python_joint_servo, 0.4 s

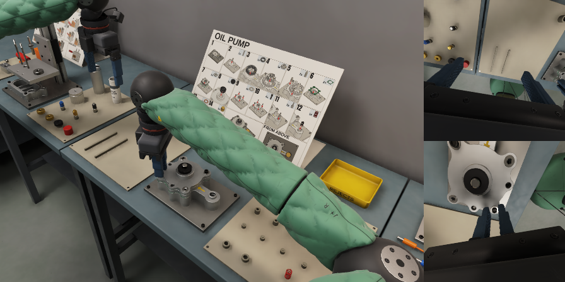R joints 85 22 -78 113 -91 102 151, 628 76 853, 0 -1 -100, -87 -49 0, 16. L joints 98 62 -78 110 100 -106 50, 699 361 983, -1 0 -100, 0 -100 0, 110. Torso joints 456. Base. Camera 251 -380 1388, 62 50 -61, 64 -77 3
right.servo_j([1.483, 0.389, -1.353, 1.976, -1.587, 1.781, 2.638])
right.gripper.move(0.016)
left.servo_j([1.707, 1.075, -1.362, 1.921, 1.743, -1.857, 0.879])
left.gripper.move(0.110)
torso.move(0.456)
base.move(0.000, 0.000, 0.000)

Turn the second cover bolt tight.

right.servo_j([1.485, 0.390, -1.355, 1.978, -1.587, 1.779, 2.246])
